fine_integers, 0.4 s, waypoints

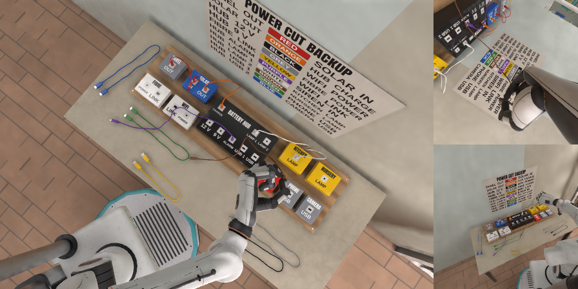R 718 -17 401, 97 -14 -18, 12 99 -10, 0, tips 25 54 155, 26 79 157, 10 64 89, -15 61 80, -32 60 72. Base. Camera 529 49 1277, 7 13 -99, 86 -51 0
71786,-1720,40150,348,17560,-1789,0,2457,5365,15472,2617,7866,15698,952,6434,8933,-1478,6130,7978,-3160,5961,7236,0,0,0

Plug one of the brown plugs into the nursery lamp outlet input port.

75526,-4059,35352,1027,18129,-1812,24,2554,6265,15069,2793,7078,15280,953,6438,8925,-1508,6161,7957,-3110,5978,7247,0,0,0
